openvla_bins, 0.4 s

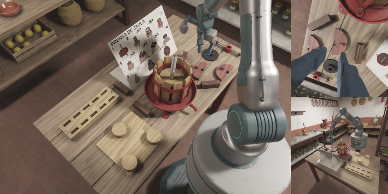R 295 -250 1182, 11 50 86, -82 -44 36, 32. Base. Camera 1029, -1 -55 -83

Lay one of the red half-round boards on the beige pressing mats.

129 129 144 128 164 178 91 128 128 128
